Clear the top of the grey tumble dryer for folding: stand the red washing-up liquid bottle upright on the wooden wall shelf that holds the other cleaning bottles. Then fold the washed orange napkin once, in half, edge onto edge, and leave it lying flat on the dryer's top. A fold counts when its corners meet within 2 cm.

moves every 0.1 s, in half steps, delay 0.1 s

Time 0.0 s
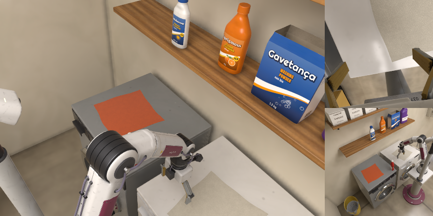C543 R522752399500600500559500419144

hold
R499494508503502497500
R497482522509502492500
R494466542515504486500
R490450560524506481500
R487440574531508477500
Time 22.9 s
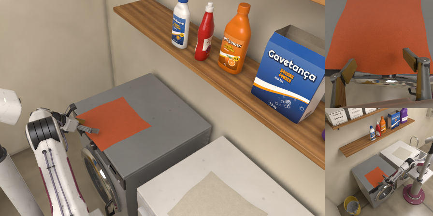C543 R414765495555569548575485436110

R482484504503464467460
R480486502503462467500
R483486500501462466460
R485488499501464466471
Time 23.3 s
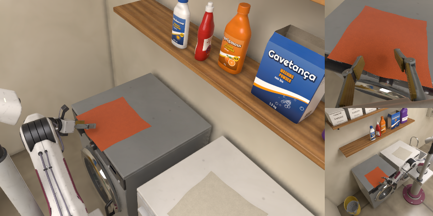C543 R412762496555558560583470452070

R486488497501464466500
R489490496501464466500
R492490493501464466500
R494494492500464468500
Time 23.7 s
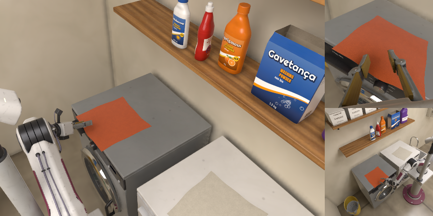C543 R409760495552547571584454470045

R493496489500464468500
R492498487500464468500
R489502483501464466500
R485504482501464466500
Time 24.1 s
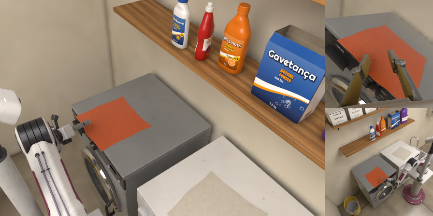C543 R408759493544538581578440486045

R481508483503462467500
R480510485503462467500
R480516485503464467500
R481518487503464467500
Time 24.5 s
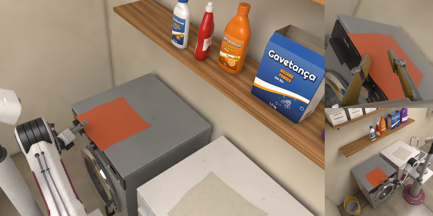C543 R405760491532530590567426501045

R483522488503466467500
R487526489502466465500
R488528492504466463500
R490532492504468463500
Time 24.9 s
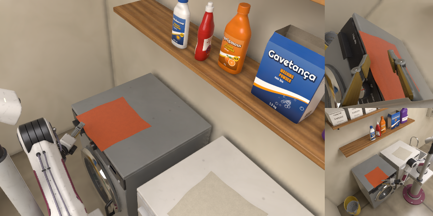C543 R403764489519524595550414512045

R492536491504468463500
R494538492506468464500
R499540491506468464500
R501542492507468468500
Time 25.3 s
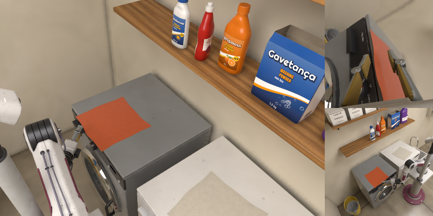C543 R402770487506519598528405517045

R504540493505472472500
R513534500503478478500
R517526506503486484500
R515516505
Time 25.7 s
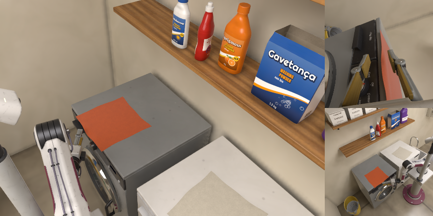C543 R403776487495517598511402517045

R509508503501496496500
hold
R502500501
hold
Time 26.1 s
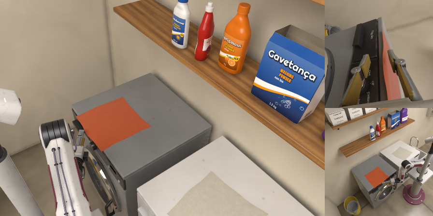C543 R404778487492516598508402516045

hold
R508500507
R518500515
R527500520
R528500522
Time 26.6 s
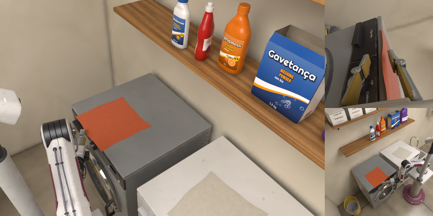C543 R406778488493516598508402516045

R525496519
R520492515
R512484508
R507480504
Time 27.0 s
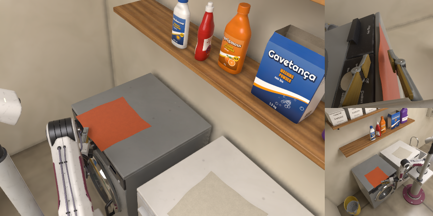C543 R410777491492516598508402516045

R502482501
R500486500
hold
hold
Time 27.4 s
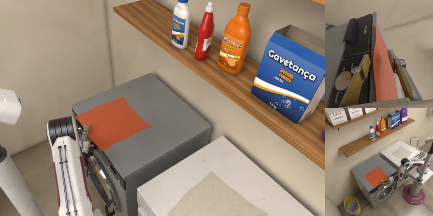C543 R410774492492516598508402517045

hold
R500500500500500500460
R500500500500500500460
R500500500500500500460
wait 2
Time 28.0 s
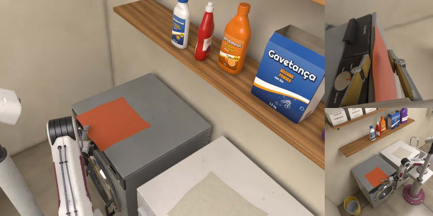C543 R410774492492516598508402516037

R500500500500500500473
hold
hold
hold
